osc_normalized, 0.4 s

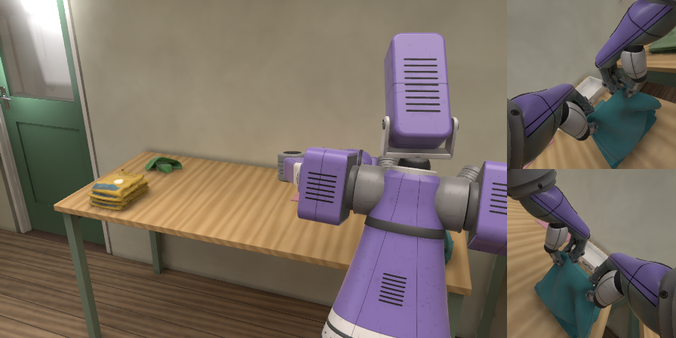R 456 -72 180, 8 11 -99, 95 31 11, 1, tips 16 43 122, 22 60 125, 4 59 125, -13 55 122. L 465 20 177, 9 -8 -99, -94 31 -11, 5, tips 17 -42 122, 22 -62 125, 4 -62 125, -13 -58 122. Base. Camera -905 -33 879, 84 37 -39, 40 -92 -1

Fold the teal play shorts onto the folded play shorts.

[0.230, 0.014, -0.096, -0.011, -0.031, 0.003, 0.99, 0.000, 0.000, 0.000, 0.000, 0.000, 0.000, -0.002, -0.006, -0.002, 0.000, -0.006, 0.000, 0.208, 0.008, -0.098, 0.007, -0.035, 0.007, 1.00, 0.000, 0.000, 0.000, 0.000, 0.000, 0.000, 0.000, 0.000, 0.000, 0.000, 0.000, 0.000, 0.000, 0.000, 0.000]
